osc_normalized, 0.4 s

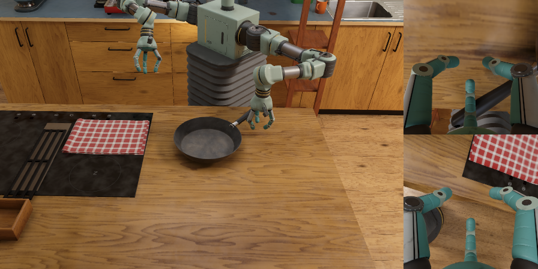R 511 -41 174, 42 42 -81, 58 -81 -12, 68, tips 0 -42 147, 36 21 146, -36 21 146. L 323 484 47, 1 0 -100, 99 -17 1, 44, tips 0 30 146, 26 -15 147, -26 -16 147. Camera 1378 1223 980, -55 -57 -62, -72 69 1

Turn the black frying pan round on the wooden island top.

[-0.029, 0.099, -0.025, -0.061, -0.111, 0.185, 0.04, 0.000, 0.000, 0.000, 0.000, 0.000, 0.000, 0.000, 0.000, 0.000, -0.205, -0.444, 0.003, -0.021, 0.049, 0.000, 0.35, 0.000, 0.000, 0.000, 0.000, 0.000, 0.000, 0.002, 0.007, -0.002]
